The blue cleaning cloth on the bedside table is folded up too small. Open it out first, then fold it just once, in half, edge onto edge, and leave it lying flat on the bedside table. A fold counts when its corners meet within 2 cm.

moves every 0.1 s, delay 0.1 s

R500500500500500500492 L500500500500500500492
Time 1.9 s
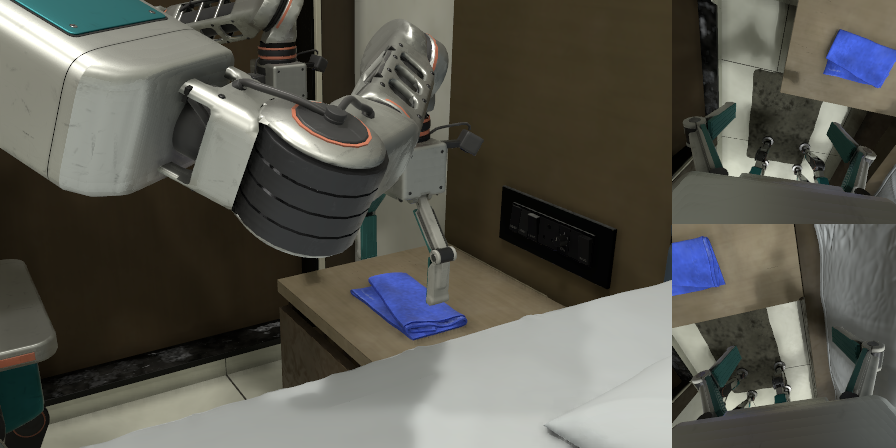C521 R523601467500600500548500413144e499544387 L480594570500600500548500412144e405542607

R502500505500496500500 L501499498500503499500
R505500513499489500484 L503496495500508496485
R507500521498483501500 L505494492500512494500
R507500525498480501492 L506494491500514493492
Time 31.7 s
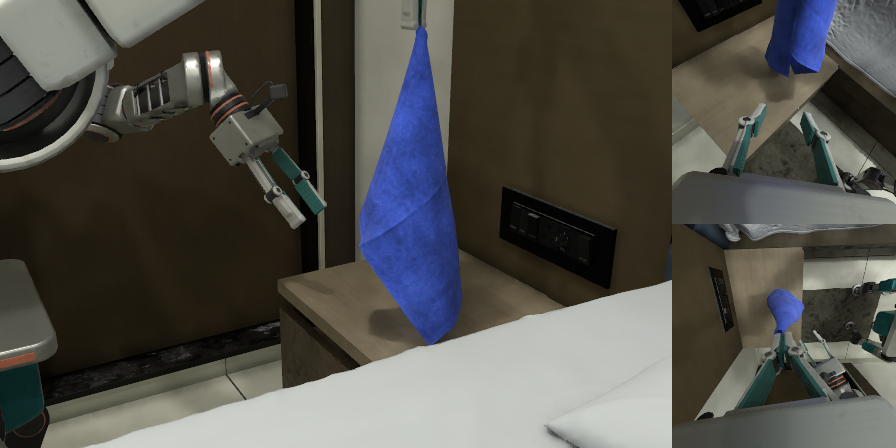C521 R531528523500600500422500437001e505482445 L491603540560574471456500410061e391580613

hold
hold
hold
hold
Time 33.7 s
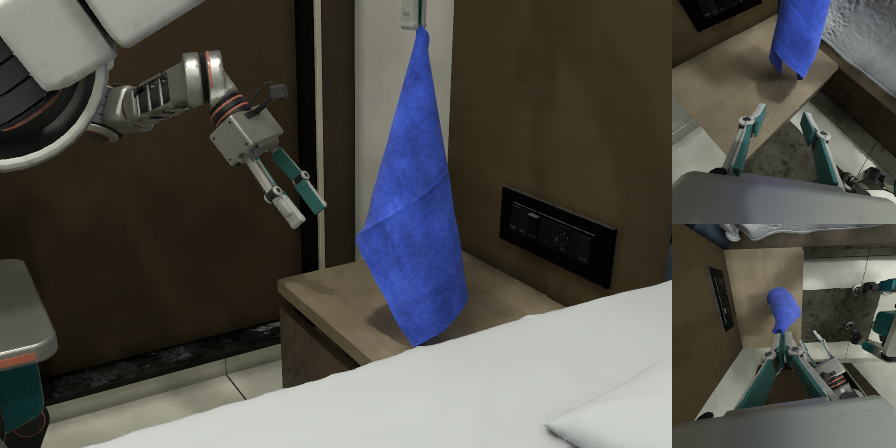C521 R531528523500600500422500437001e505482445 L491603540560574471456500410061e391580613

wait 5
R500502500 L511515490498495495503
R500503500 L522528481497489490503
R499505499 L533536473495485486503
R499505499500501500500 L539531472495483484503
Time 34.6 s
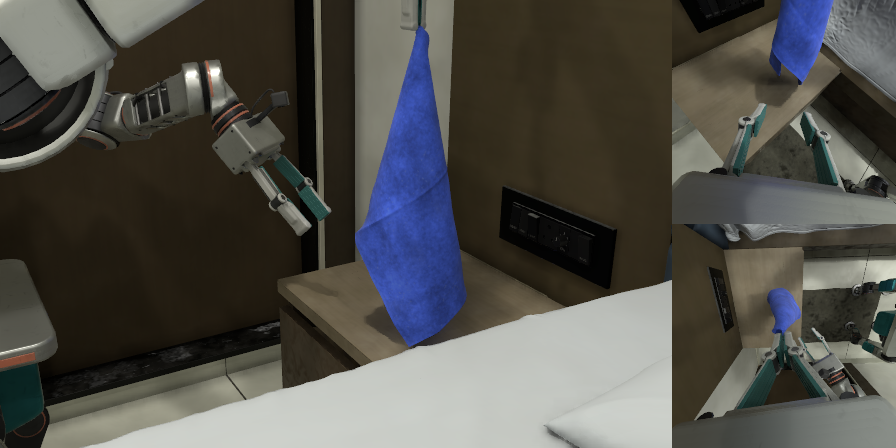C521 R531529523500600500422500437001e505482445 L493605538563572472458500409061e391585609

R499505499 L536523476495483484495
R500505500 L529516481496484485500
L517509489497489489500
L508503494
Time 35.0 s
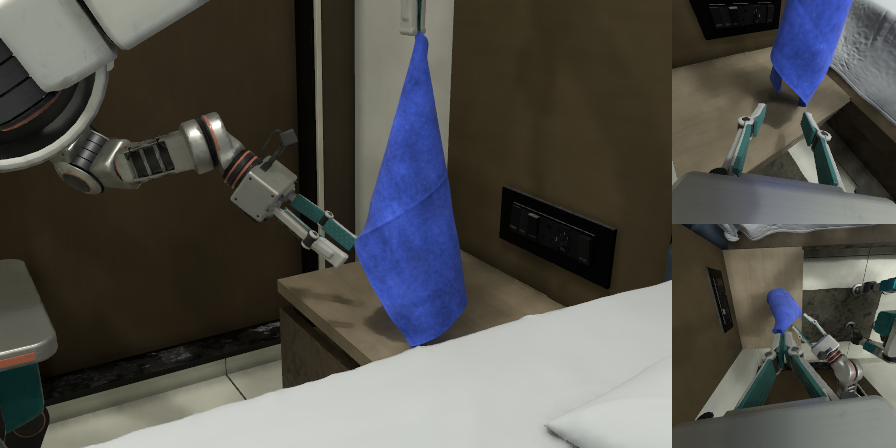C521 R530530523500600500422500437001e506483444 L505616530578559481476500403062e390600591

L503500498500497497500
hold
R500501500
hold
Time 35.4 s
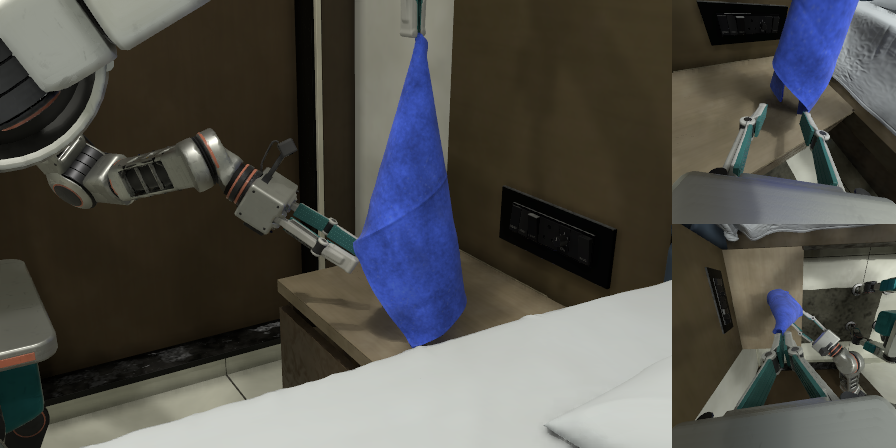C521 R530531523500600500422500437001e506483444 L508617527584553486484500401059e388603586

hold
hold
hold
hold
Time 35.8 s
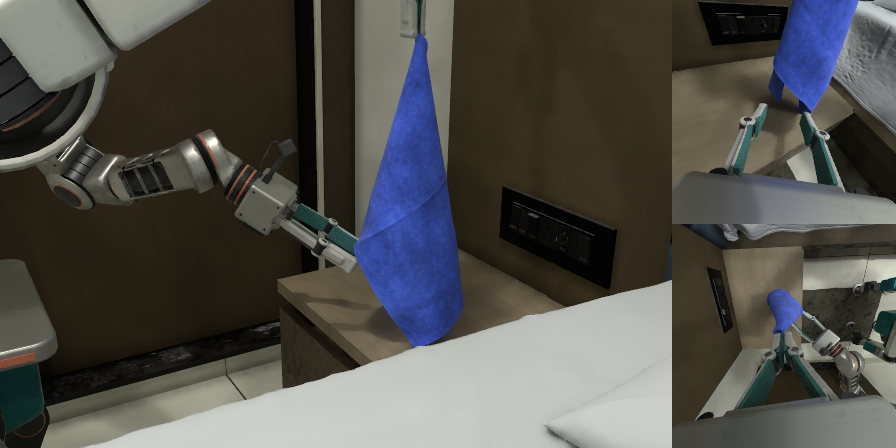C521 R530531523500600500422500437001e506483444 L508617528584553487484500401059e388603586

hold
hold
hold
hold
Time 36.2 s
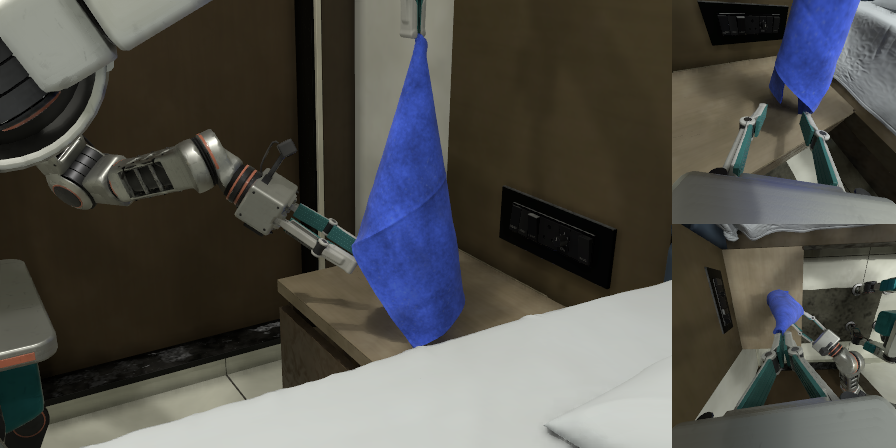C521 R530531523500600500422500437001e506483444 L508617528584553487484500401059e388603586

hold
hold
L516503503500501500494e512494503
L533506505500502500488e524489503
L542510505e530487500
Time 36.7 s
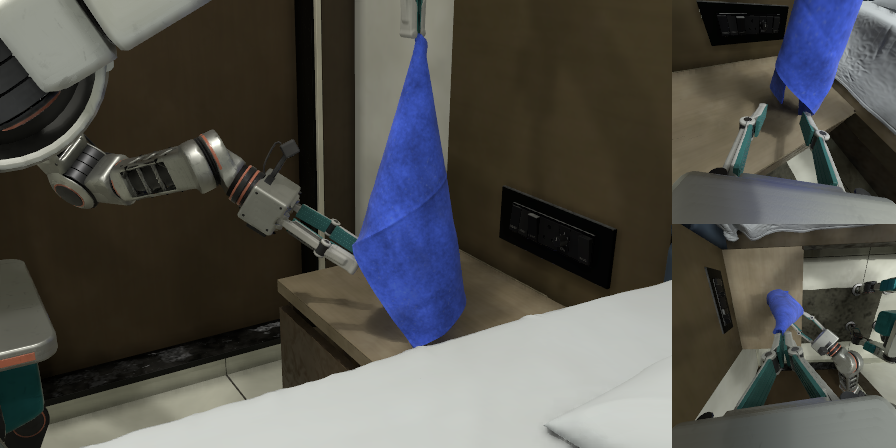C521 R530531523500600500422500437001e506483444 L511618528584553486484500401059e389603586

L540513502500502500484
L532513499
L524511498500502500460
L515508497
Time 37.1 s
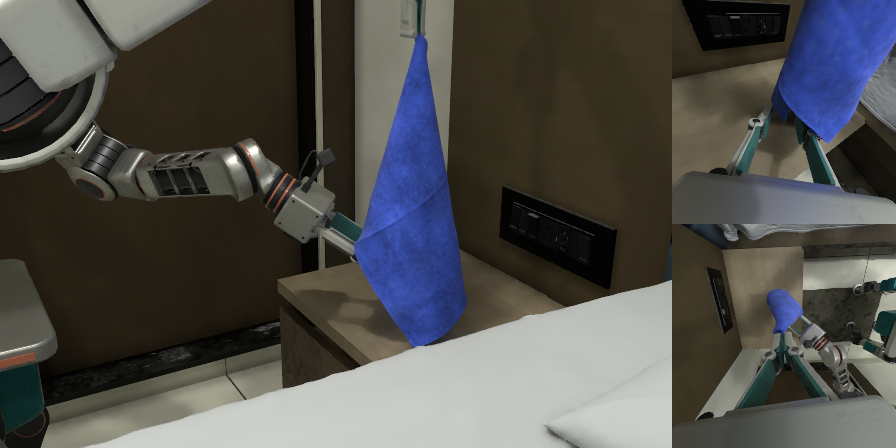C521 R530531523500600500422500437001e506483444 L524622529583553485482500402036e399599585

L509505497
hold
hold
hold
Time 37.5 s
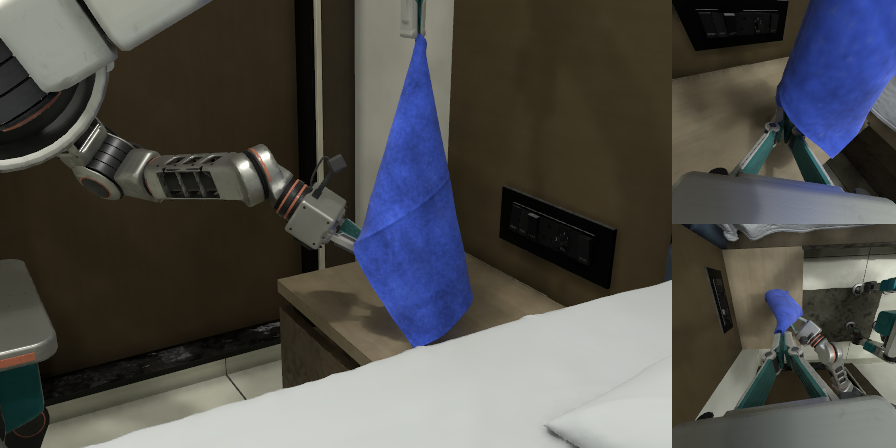C521 R530531523500600500422500437001e506483444 L527624528583553484481500402002e402598584

hold
hold
hold
hold
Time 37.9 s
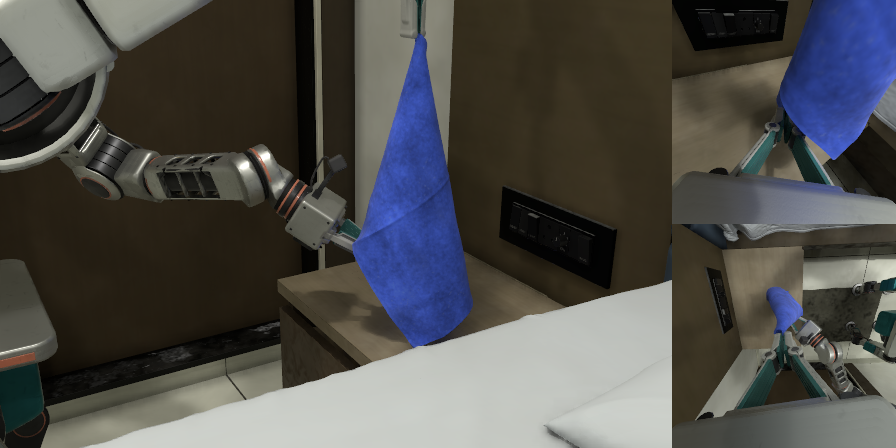C521 R530531523500600500422500437001e506483444 L527624528583553484481500402002e402598584

hold
hold
hold
hold
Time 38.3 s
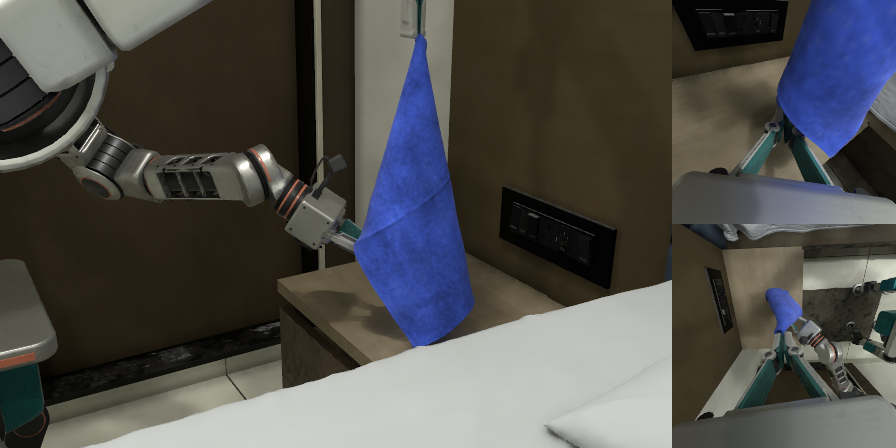C521 R530531523500600500422500437001e506483444 L527624528583553484481500402002e402598584

hold
hold
hold
hold
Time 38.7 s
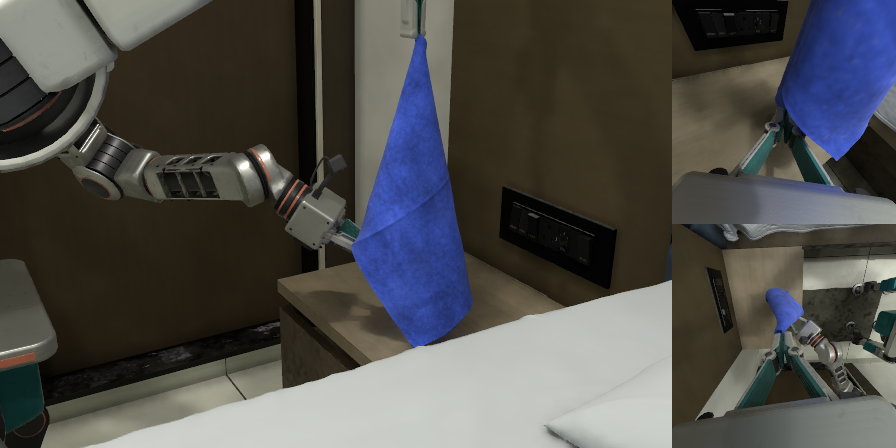C521 R530531523500600500422500437001e506483444 L527624528583553484481500402002e402598584

hold
hold
hold
hold
R500502495500492500500 L495498505502502503500
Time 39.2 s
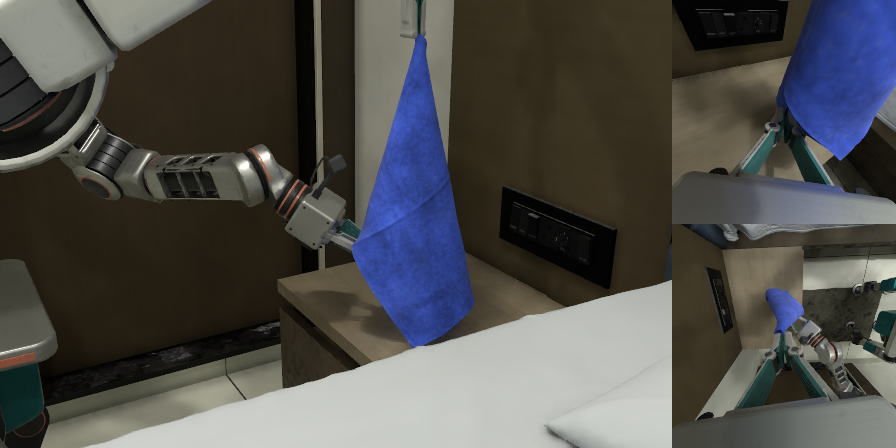C521 R530531523500600500422500437001e506483444 L527624528583553484481500402002e402598584

R499504489500485500500 L490496511504504505500
R499506485500479500500 L487494515506505507500
R499507484500477500500 L486494516507506509500
R499508485499477500500 L486493515507506509500
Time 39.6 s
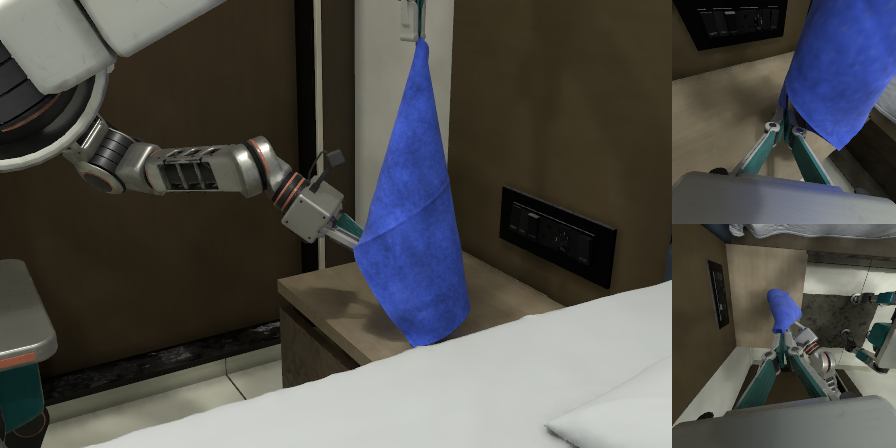C521 R530532521500600500429500430001e508485441 L525623530581556483478502402002e402596588

R499509485499477500500 L486492515507506509500e507479523
R499509485499477500500 L485492514506506509500
R499509485500476501500e510517483 L485492514507506509500
R498509485500476501500e510519485 L485491513507506510500
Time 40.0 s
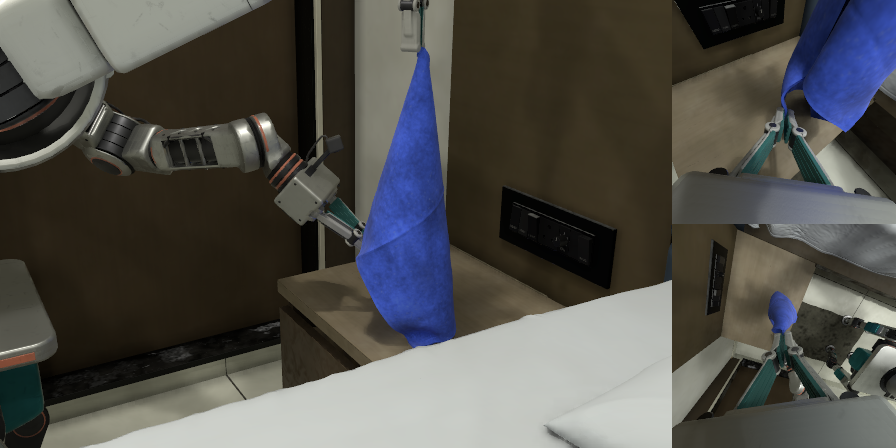C521 R530535515501600500454500411001e511489435 L519620536573566483471508405002e403589595

R499510485500476500500 L486490513507506510500
R498510486499477500500 L486489512507506509500
R498509486499477500500 L485488512506506509500
R497510486500477500500 L485488511507506509500
